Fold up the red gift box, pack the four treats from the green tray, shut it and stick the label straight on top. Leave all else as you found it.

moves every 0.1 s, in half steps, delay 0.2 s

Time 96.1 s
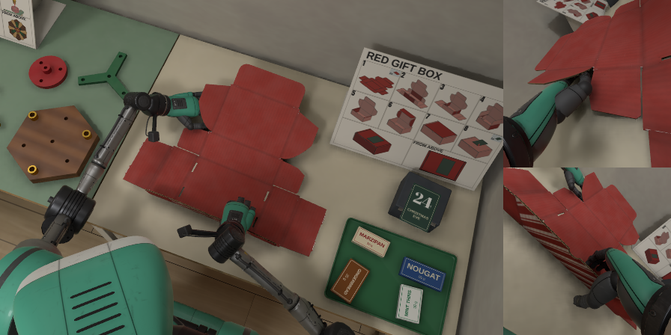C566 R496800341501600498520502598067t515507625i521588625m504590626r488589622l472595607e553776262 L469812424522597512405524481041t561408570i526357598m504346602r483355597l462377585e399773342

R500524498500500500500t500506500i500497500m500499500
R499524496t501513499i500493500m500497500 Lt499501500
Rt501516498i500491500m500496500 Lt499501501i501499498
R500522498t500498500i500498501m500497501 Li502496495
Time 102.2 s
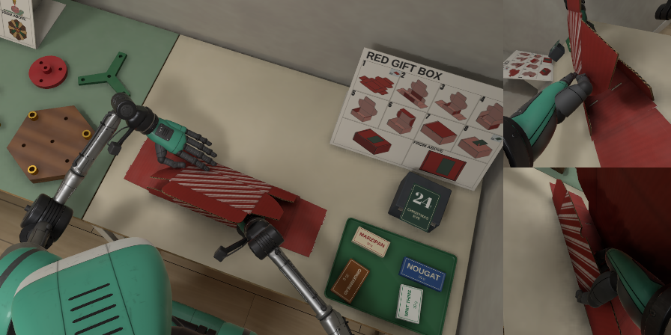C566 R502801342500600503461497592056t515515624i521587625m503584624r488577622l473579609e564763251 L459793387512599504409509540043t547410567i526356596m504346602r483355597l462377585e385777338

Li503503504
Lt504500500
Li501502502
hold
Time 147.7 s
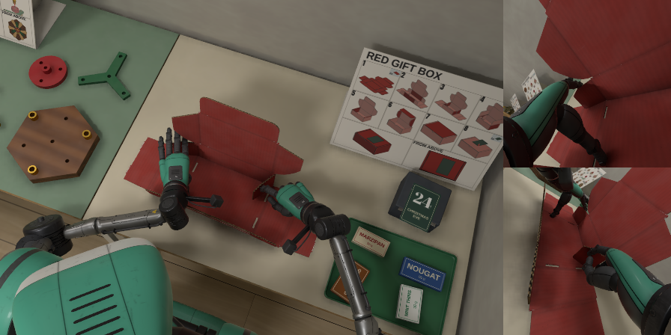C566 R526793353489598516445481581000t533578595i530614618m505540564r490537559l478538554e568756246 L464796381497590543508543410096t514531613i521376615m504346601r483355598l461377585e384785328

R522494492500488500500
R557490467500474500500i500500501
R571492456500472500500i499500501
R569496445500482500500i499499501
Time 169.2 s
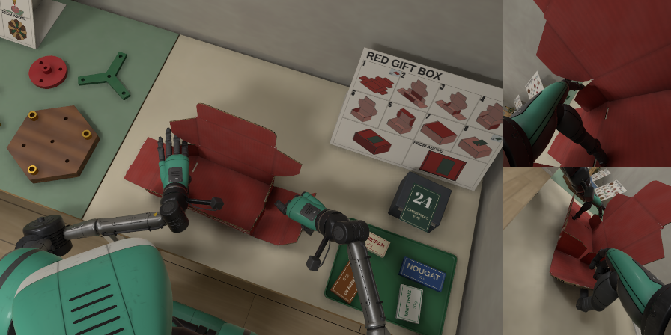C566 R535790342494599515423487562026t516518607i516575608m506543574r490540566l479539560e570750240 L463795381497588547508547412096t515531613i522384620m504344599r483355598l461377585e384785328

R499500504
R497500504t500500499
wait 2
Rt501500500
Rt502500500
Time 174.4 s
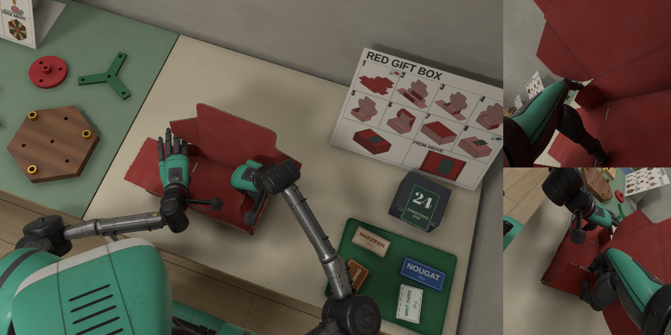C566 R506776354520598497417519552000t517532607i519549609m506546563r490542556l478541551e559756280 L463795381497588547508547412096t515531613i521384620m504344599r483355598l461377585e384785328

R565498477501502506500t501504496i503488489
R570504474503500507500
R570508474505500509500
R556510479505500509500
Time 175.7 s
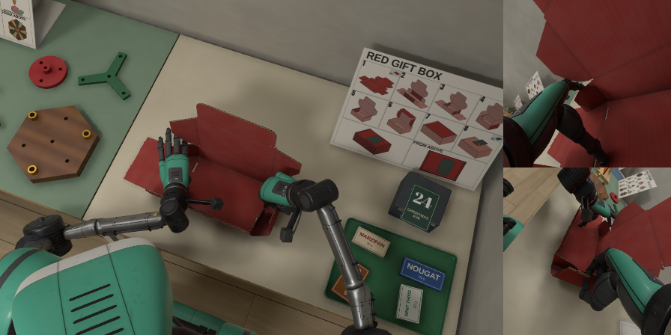C566 R523776346513599501416511553000t517533608i520548607m506545563r490542556l478541551e567754262 L463795381497588547508547412096t515531613i522384620m504344599r483355598l461377585e384785328

R508466501498500502500t500497500i499502501
R515462497499498508500t499493500i498511501m500499504r500498502l500499502
R524470490497494516500t499489501i497519501m500500504r500498506l501497503
R536480482496492524500t498485503i497522500m500499505r500500505l501498505
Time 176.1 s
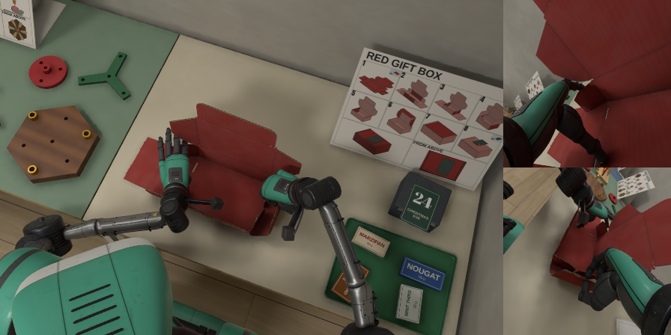C566 R524770346512599500416510553004t517529607i519550607m506545563r490542556l478541551e567752263 L463795381497588547508547412096t515531613i522384620m504344599r483355598l461377585e384785328

R544486479494490532500i498517500m500499507r500500503e510492467
R549490478494488535500t499495500m500499507r500500502l500500502
R551492476495488538500t499501497r500500502l500500502
R551496476495488538500t500504497r500500503
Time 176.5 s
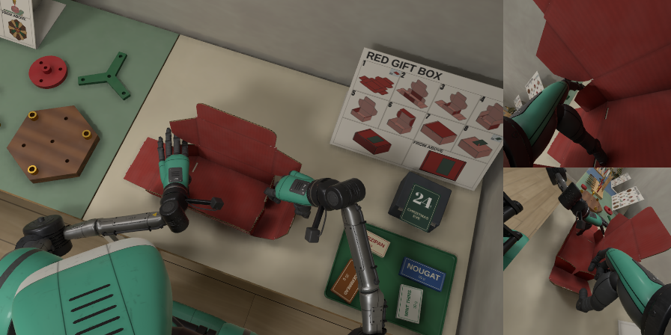C566 R532765341491600498412493547030t515514610i516575608m506543572r490541562l479539556e569751257 L463795381497588547508547412096t515531613i522384620m504344599r483355598l461377585e384785328

R551500474498490536500t501504498m500500501
R553512475502492533500r500500502l500500502
R555524475509496530500
R552542479520500526500r500499501
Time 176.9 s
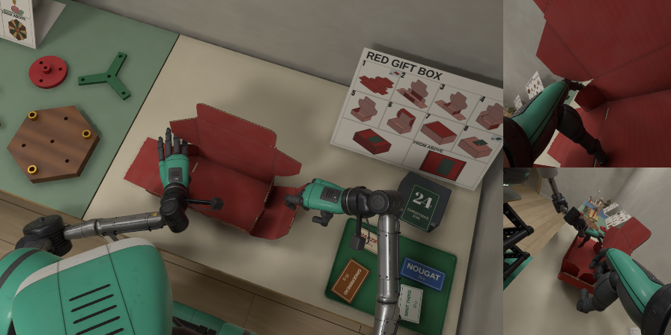C566 R540764335469595496413473541027t516518607i516575608m506544574r490541564l478539558e569753252 L463795381497588547508547412096t515531613i522384620m504344599r483355598l461377585e384785328

R548556480526506523500r500499501
R537576484528508523500
R526584488526508523500e487528461
R513560496516506515500e490520478
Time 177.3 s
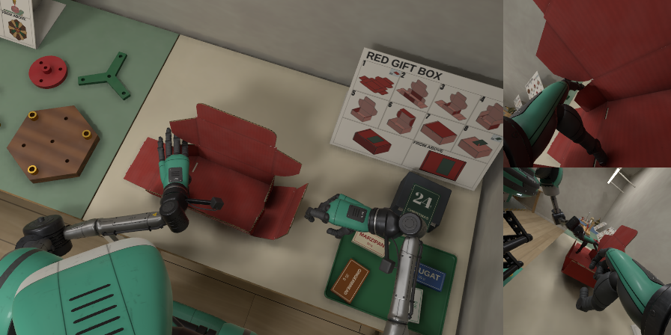C566 R550773331452587511420452536026t516519607i516575608m506543574r490540566l478539559e568756242 L463795381497588547508547412096t515531613i522384620m504344599r483355598l461377585e384785328

hold
R499502504
hold
hold
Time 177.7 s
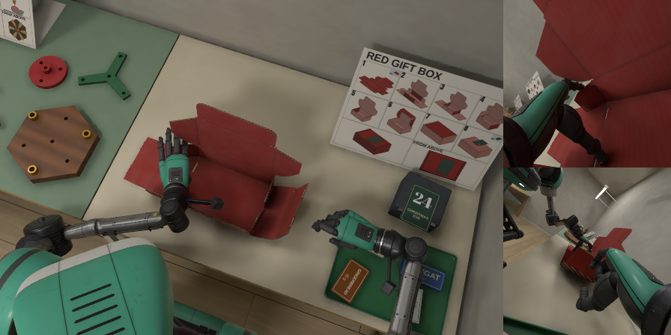C566 R552782330445581522426441534026t516519607i516575608m506543574r490540566l478539559e566759239 L463795381497588547508547412096t515531613i522384620m504344599r483355598l461377585e384786328

Rt501498504i500503506m500500505r500500501
R501502504500500500500t501491512i500512514m499503520r500498512l501498505
Rt501480517i502523516m498523542r498512541l501501526
Rt497474512i503525510m498555545r496546554l497524546
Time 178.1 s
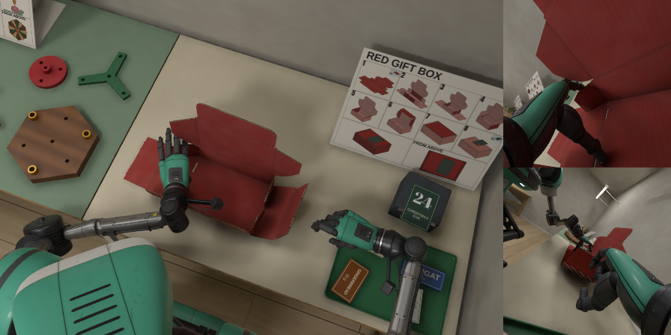C566 R552782330445581521426441534031t517516611i516580615m506543581r490539569l479538560e566759239 L463795381497588547508547412096t515531613i522384620m504344599r483355598l461377585e384786328

Rt499479505i505516503m499553530r496564542l492559540
Rt499488500m500537510r499555516l492563518
Rt500495499i502501500m500518500l497540499
Rr501511498l500515494
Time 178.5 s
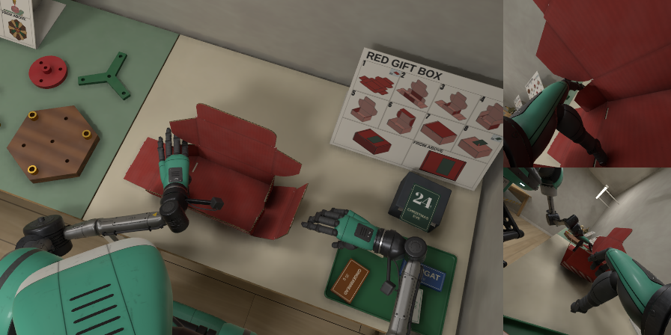C566 R552782330445581521426441533096t516490624i520605624m504597626r486596624l472588609e566759239 L463795381497588547508547412096t515531613i522384620m504344599r483355598l461377585e384786328

Rl500506497
Ri500501500
R497502504t500507502i500497501m500497500r500497500l500499501
R484506507502502500500t500513501i500492501m500492500r500491500l501493504
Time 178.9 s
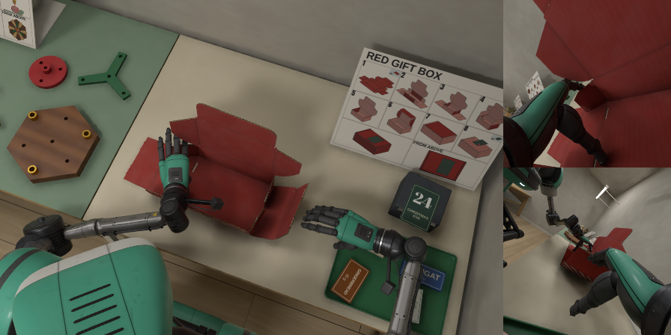C566 R552782330445581522426441533096t515488623i521605624m504606625r487607622l472604603e566759239 L463795381497588547508547412096t515531613i522384620m504344599r483355598l461377585e384786328

R469512513502502502500t500516501i500488501m500488500r500488500l501492504
R461512515504504503500m500488500r500489500l500492504
R458508517503504505500t499510500m500488500r500489500l500492503
R458502517503504505500t499512500i500494499m500488500r500488500l500491503
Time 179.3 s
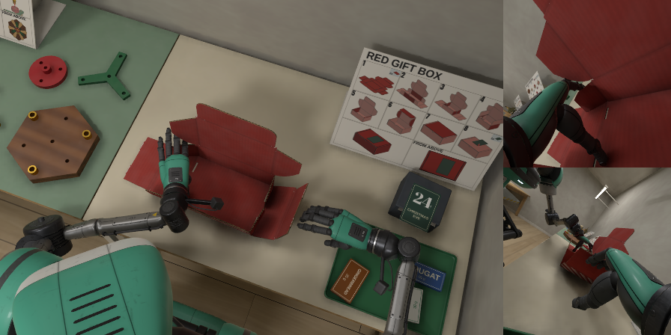C566 R547783331445580523427440534075t516503624i521592627m504594625r487595622l472596607e566760238 L463795381497588547508547412096t515531613i522384620m504344599r483355598l461377585e384786328

R458496519504502503500t500507500i500491499m500488500r500488500l500492501
R460488521504502503500t500505500i500490500m500495500r500495500l500494500
R460482521504502503500t500503500i500495500m500495500r500495500l500495500
R458482521t500508499m500498499l500496500e499502504
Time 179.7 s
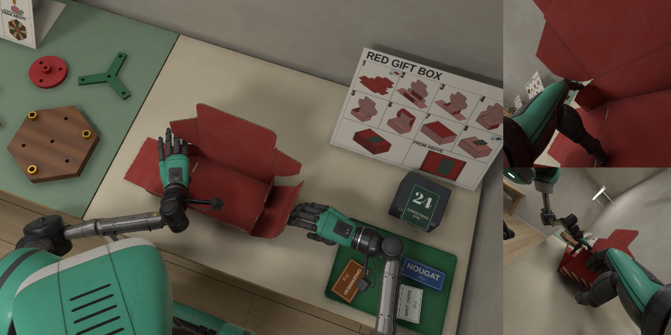C566 R538782334444578527429438533055t515513624i521584625m504581625r487582622l472585609e564763237 L463795381497588547508547412096t515531613i522384620m504344599r483355598l461377585e384786328

R457486523502500502500t501519497i500493499m500495499e499502508
R457490523502500502500t502527494i500487498m500492498
R457494523t500495501i500498500m500500501
R455500523m500503501
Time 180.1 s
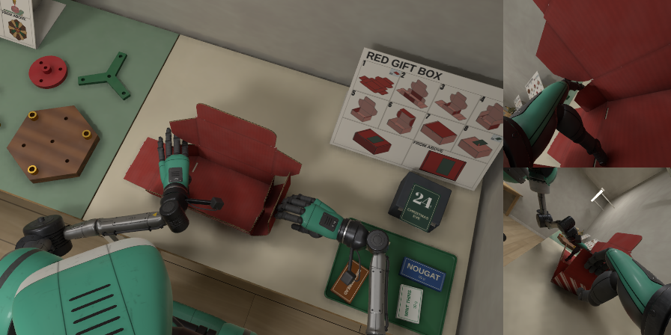C566 R529779338443577528430436533031t516530622i521576625m504575624r487579622l472581609e564764239 L463795381497588547508547412096t515531613i522384620m504344599r483355598l461377585e384785328

R455504523m500506502
R457512523i500503500m500502500
R459518523i501502500
R462524522498500500500
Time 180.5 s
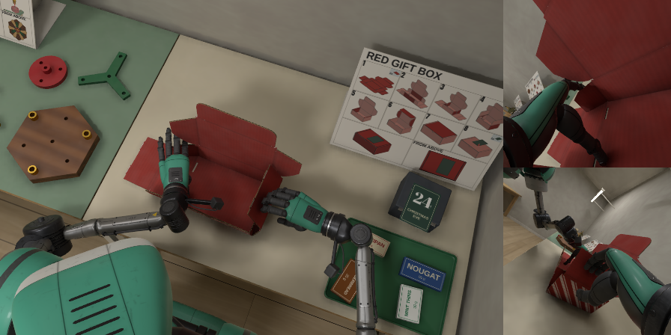C566 R520779342443577528430436532047t515516625i521578625m504579626r487579622l472581609e562767242 L463795381497588547508547412096t515531613i522384620m504344599r483355598l461377585e384785328

R466528520496500497500
R473528518493498493500
R479526517488496490500i500499500
R485522514478492484500
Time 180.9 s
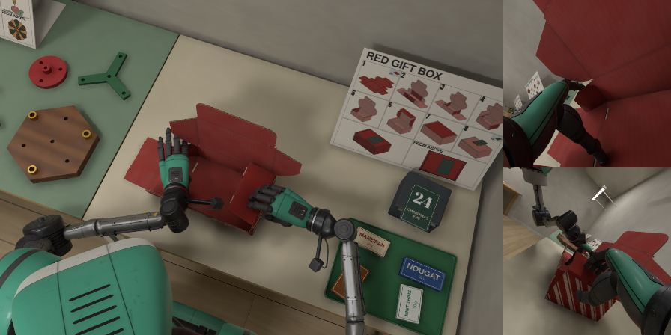C566 R513784346444579526429438533048t515516625i522580625m504578625r487579622l472581609e560770246 L463795381497588547508547412096t515531613i522384620m504344599r483355598l461377585e384785328

R490520512473490481500m500500501
R494518511469490478500
R494520509469492478500e508480548
R498520510470494476500m500498500
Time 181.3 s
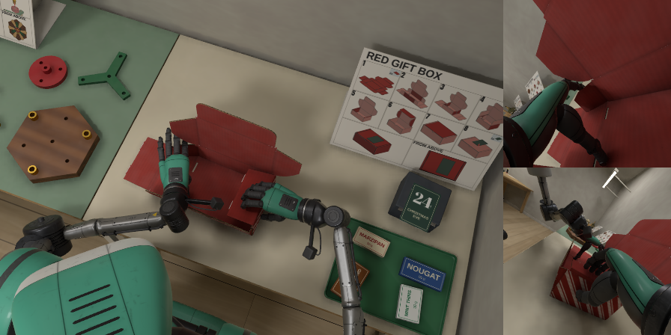C566 R511788347455589506419456538049t515516625i522579625m504580626r487579622l472581609e561768255 L463795381497588547508547412096t515531613i522384620m504344599r483355598l461377585e384785328

R501520506470494476500
R505524505470494476500r500499500
R510534500468494476500m499495500
R515544497466496474500i499499500m499493500r500495500 Lt501500501m500500499
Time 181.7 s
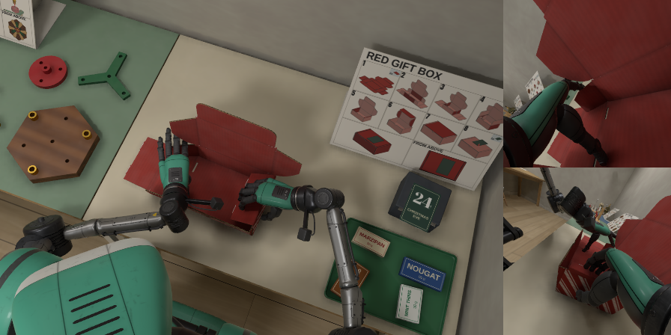C566 R511790347467594489413474541051t515516625i522579625m504583625r488583622l472581609e562764265 L463795381497588547508547412096t516531613i522385620m504344599r483355598l461377585e384786328

R517552493464496471500m499490500r499492500 Lt504502500
R518556491472498477500m499486500 L501532506t504501500
Ri499497500m499483500 L501534506t504499501i500504502m500497496
R507506507500500502500t500497500i499499500m498484500r498487501l500502500 L507506507500500502500t504498501i500506503
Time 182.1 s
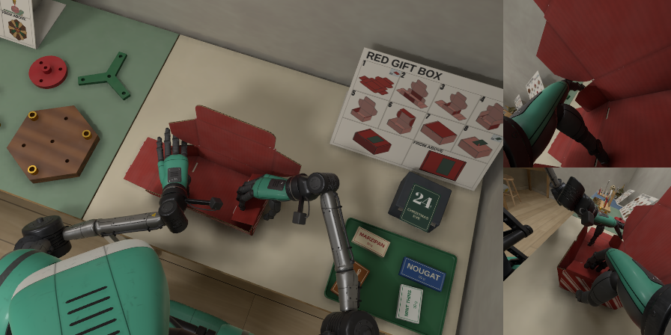C566 R511789348478594476409489541054t515516625i521581625m505589625r489589621l473581609e560761272 L463795381497588547508547412096t518532613i523386621m504346602r483355598l461377585e384785328

Ri499500500m498483500r498486501
Rm498484499r499487500l500503500 L505504507t504500500m500498498
Rl500501500 Lt494498501
Ri501501500r500495500 Lt496500501
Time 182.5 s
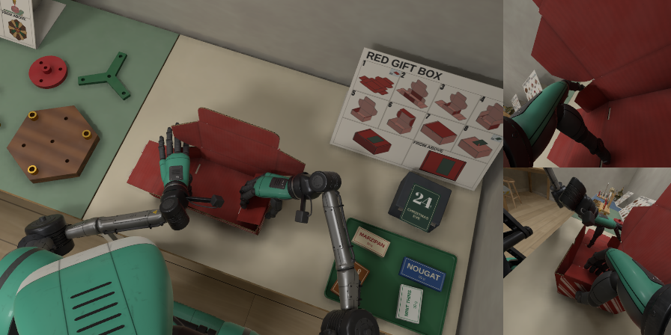C566 R512789349475594477410485540051t515513625i520580625m504578626r487579622l473583609e560762271 L464795382497589545508545411096t521532613i523390622m504344599r483355598l461377585e385786328

Rm500494499r500496500 Lt498500501m500502502
Rm501496499r500498500 Lt506503498i501492496m500503503
Rm501497499r500499499 Lt512506495i502494497
Rm501498499r500499499 Lt519507491i503495497
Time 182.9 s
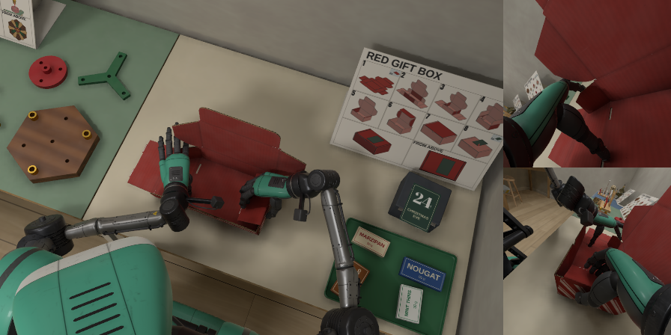C566 R512789349476594477409487540053t515512625i521581625m503577626r487578622l473584609e560762272 L464795381497589546508546412096t521529616i523390622m504346601r483355598l461377585e385786328

Rr500501500 Lt520505491i502494496
Rt500502499m501500500 Lt518504492i502493496
Rm500501500r500502500 Lt513501493i501490494
Lt503500500i501490493
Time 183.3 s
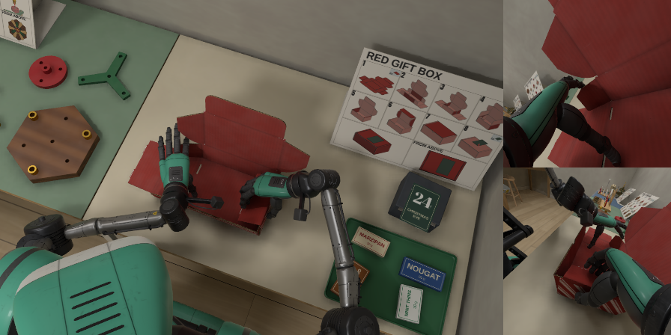C566 R512789349477594476410488541053t515512624i521581625m504577625r487579621l473584609e560762272 L464796381497588547508547412096t544537605i526379616m504347602r483355598l461377585e384786328

Rm500501501r500502500 Lt495498504i500491493
Rt500501500m500501501 Lt490498506i499490492
Rm500501501 Lt491497506i499491493
Rm499501501 Lt493497505
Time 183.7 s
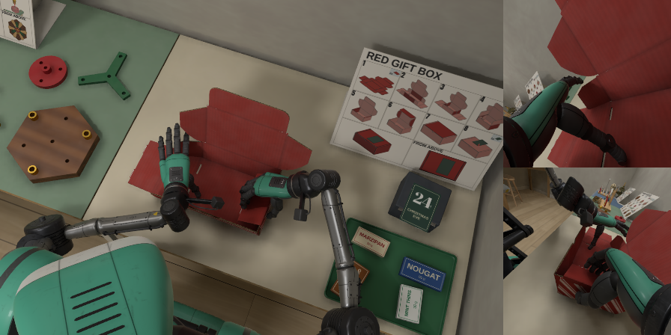C566 R512789348477594476410488541053t515512624i521581625m504580625r487581621l473584609e560762272 L464796382497588547508547412096t542536607i526369609m504347602r483355598l461377585e384786328

Lt497497504
Rt500501501r501500500 L500502502500500500500t497497503
L498502502496500499500t497497503
L496494501486504500500t498497502
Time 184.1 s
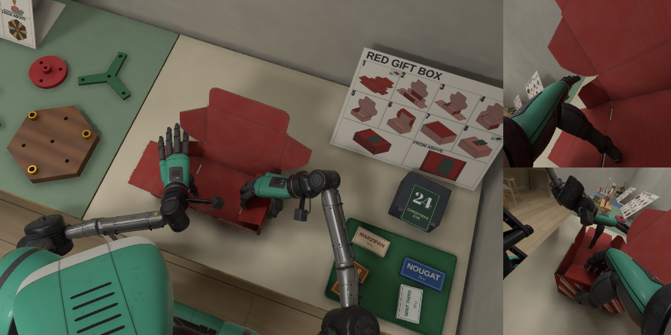C566 R512790348477594476410488541054t515513624i521581625m504581626r487582621l473584609e560762272 L464795381497588546508547412096t539533611i526363604m504347602r483355598l461377585e384786328

Rr500500501 L494484497474508499500t501498501
L492476497467512500500t506501498
Rm500500499 L490478498467514500500t509502497
Rr499500500 L488480500467514500500t508502497
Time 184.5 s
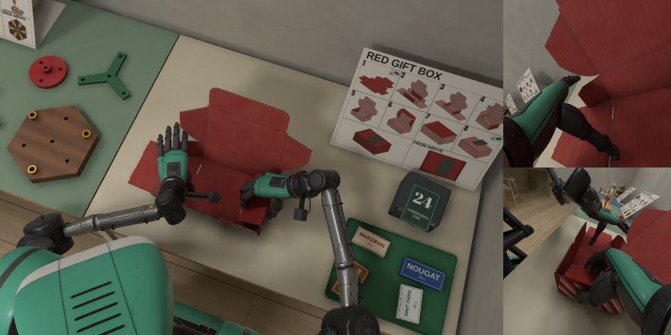C566 R512790348477594476409488541054t515512625i521581625m504582626r488582622l473584609e560762272 L463793380499595532504532405096t539530613i526363604m504347601r483355598l461377585e384785329

Rm500499499 L486484502467516500500e494484513
L483484503469518503500
Rr499498500 L481486505471520503500t501501499
Rt500500499m500499500 L481490505471522503500
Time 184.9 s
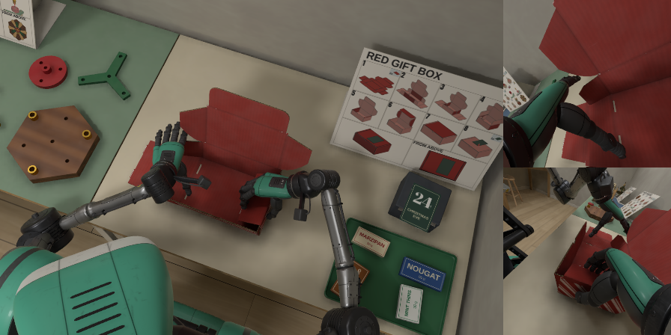C566 R512790348477594476409488541054t515512625i521581625m504582625r488583622l473584609e560762272 L459789380500600507491507401096t547531611i526363604m504347601r483355598l461377585e383782332

L481494505473522503500
L479498504477526504500
Rr500498499 L479502504481524503500
L487502504487516502500
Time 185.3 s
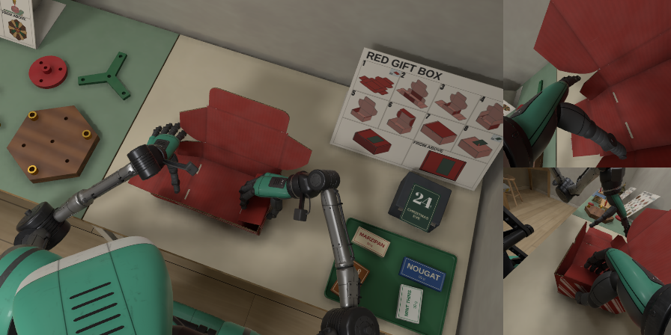C566 R512790348477594476409488541054t515512624i521581625m504582625r487583622l473584609e560762272 L456788380498600491476491403096t547532610i526363604m504347601r483355598l461377585e382780334

Rm500499501
Rt500501501r500498500
hold
Rr500498500 L500500500
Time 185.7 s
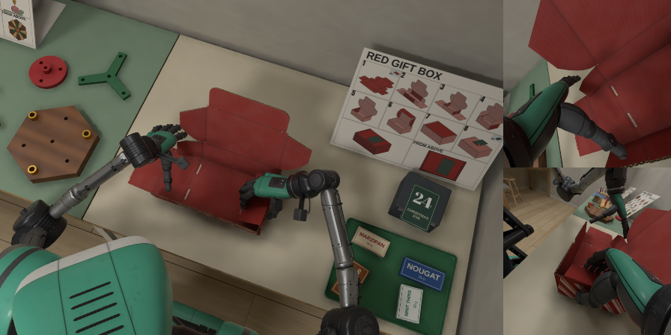C566 R512790348477594476409488541055t515512624i521581625m504582626r488582621l473584609e560762272 L454788380496599486469485406096t547532610i526363604m504347601r483355598l461377585e381779334

hold
L498500500
Rr500498500
L498500500
Rt500501499m500498499
hold
Rr500497501 Lt504501499
Lt487501503
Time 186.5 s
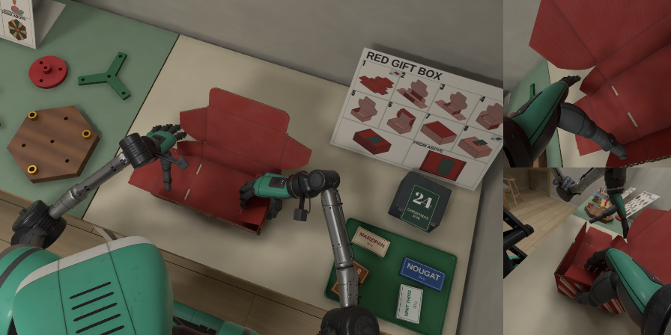C566 R512790348477594476409488541054t515512624i521581625m504581625r488582621l473584609e560762272 L453788380496599486469485406096t547532610i526363604m504347601r483355598l461377585e380779334

Lt485502502
Rm501499500
Lt484506498
Lt485502500
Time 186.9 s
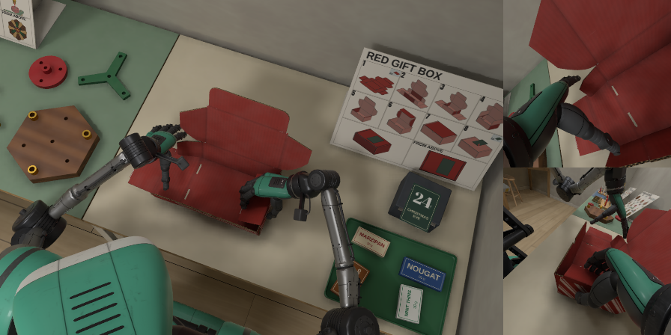C566 R512790348477594476409488541054t515512624i521581625m504580625r488582622l473584609e560762272 L453788380496599486470485406096t535530614i526363604m504347601r483355598l461377585e380779334

Rm500501500r499498499 Lt485501500
Rm499501500
Rt500501501
hold
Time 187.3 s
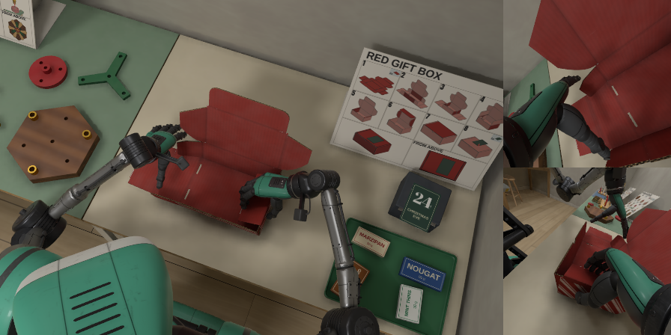C566 R512790348477594476409488541054t515512624i521581625m505581625r487582621l473584609e560762272 L453788380496599486470485406096t519527617i526363604m504347601r483355598l461377585e380779334

hold
Lt500503498
Rm500500501r500497500 Lt500504498
hold
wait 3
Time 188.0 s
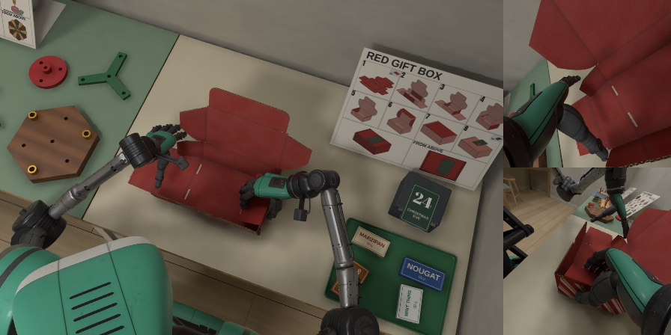C566 R512790348477594476409488541054t515512624i521581625m504582626r487582621l473584609e560762272 L453788380496599486470485406096t518526617i526363604m504347601r483355598l461377585e380779334

Rt500501499
Rr500497501
hold
Rm500500499
Rr500497500
Lt499505497
L500500498
L500498488
L500498478498500502500
L499498471496500501500
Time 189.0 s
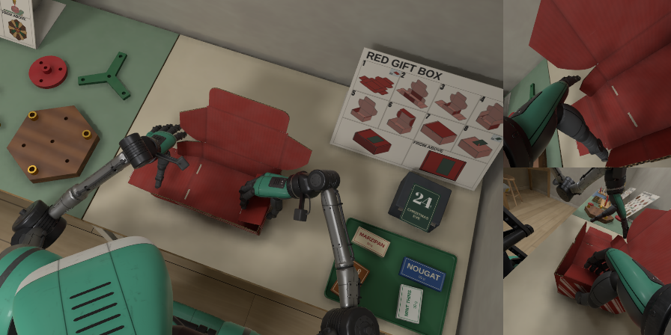C566 R512790348477594476409488541054t515512624i521581625m504582625r488582622l473584609e560762272 L453788380496599486470485406096t517529616i526363604m504347601r483355598l461377585e380779334

Rt500502501r500498499 L499498471496500501500
L499500473i500499499
L498500475i500498497
L499500484i500496496
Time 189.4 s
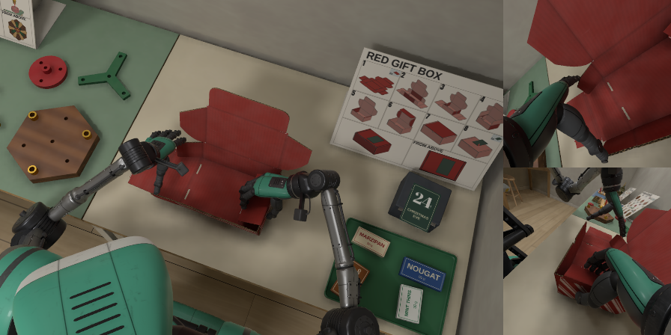C566 R512790348477594476409488541054t515512625i521581625m504582625r488582621l473584609e560762272 L453788374496599484470483406096t517529615i526361603m504347601r483355598l461377585e380780332

Rt500501500r500497500 L499500494
Li501501501
Li501504504
hold
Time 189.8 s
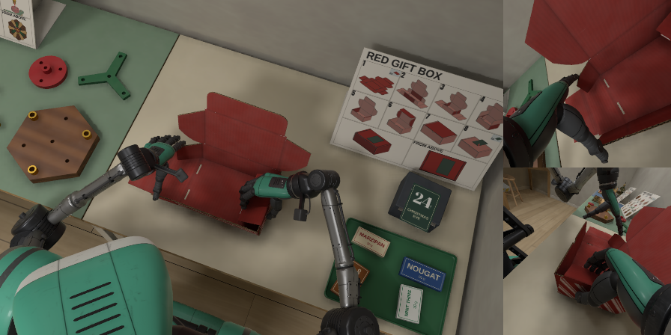C566 R512790348477594476409488541054t515512625i521581625m504582625r488582621l473584609e560762272 L453788372496599484470483406096t517529615i525358599m504347601r483355598l461377585e379781332

Rt500501499 Li501503503
hold
Li501498497
Li502496495
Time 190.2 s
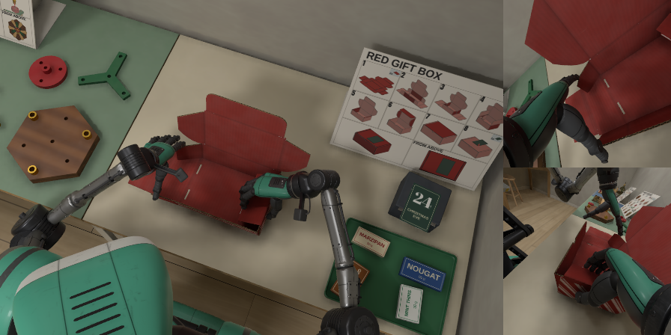C566 R512790348477594476409488541054t515512624i521581625m504582625r488582621l473584609e560762272 L453788372496599484470483406096t517529615i526360601m504347601r483355598l461377585e379781332

Li502496495
Rr499497501 Li502494493
Li501496494
Li500498497
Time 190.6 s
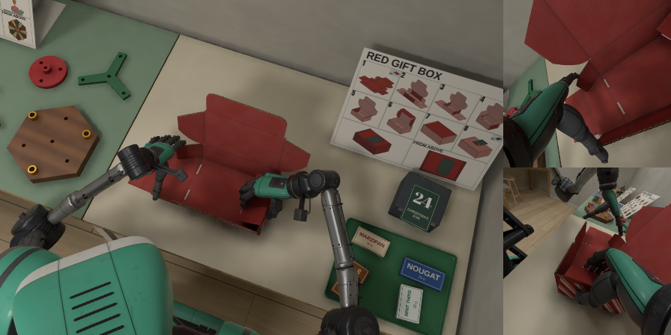C566 R512790348477594476409488541054t515512624i521581625m504582625r488582621l473584609e560762272 L453788372495599484470483406096t517529615i527356596m504347601r483355598l461377585e379781332

Rr500497500 Li499502502
Li499503505
Li499504506
Li499504506
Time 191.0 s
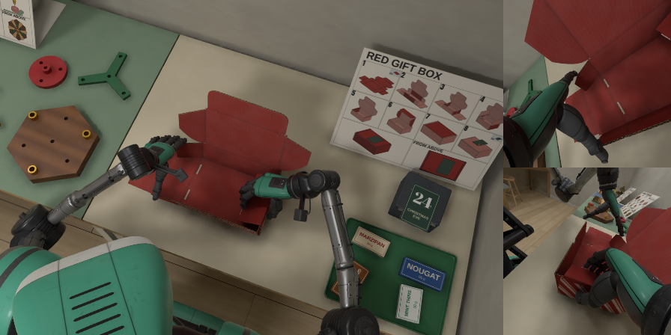C566 R512790348477594476409488541054t515512624i521581625m504582625r487582622l473584609e560762272 L453788372495599484470483406096t517529615i527354593m504347601r483355598l461377585e379781332

Rt500501501 Li499508509
Li499508509
Li500503504
Rr500498499 Li501499498
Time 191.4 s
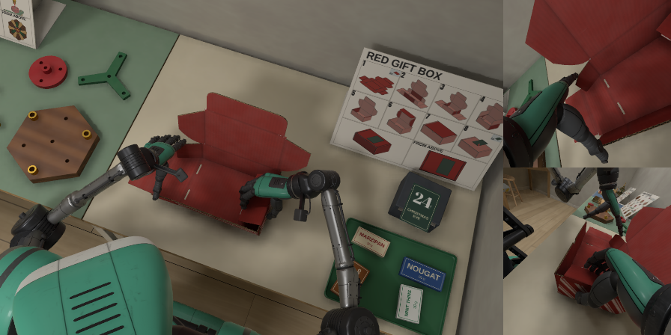C566 R512790348477594476409488541054t515512625i521581625m504582625r487582622l473584609e560762272 L453788372496599484470483406096t517529615i525360601m504347601r483355598l461377585e379781332

Li502496495
Rt500502500 L502500500498500500500i503496495
L507498505494498497500i504496495
Rt500502499 L516496511489494492500i504496495
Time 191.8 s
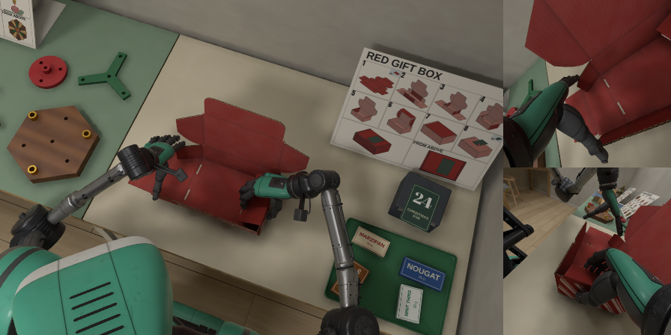C566 R512790348477594476409488541054t515512625i521581625m504582625r487582621l473584609e560762272 L453788372496599484470483406096t517529615i525359600m504347601r483355598l461377585e379781332

L522496512487492492500i503496495
L525498508489492492500i502496495
L524498504495492495500i499496495
L522498502496492499500i498499499
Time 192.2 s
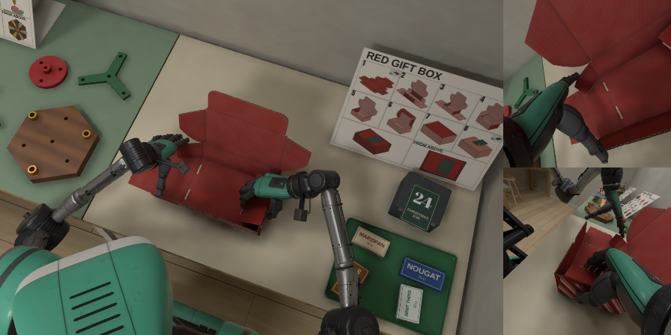C566 R512790348477594476409488541054t515512624i521581625m504582625r487582621l473584609e560762272 L456787374501597477473478406096t517529615i529354595m504347601r483355598l461377585e384781333

L513500496i498501502
L504500490500498500500i499503504
L497502485502500498500
Rr500498501 L495502485
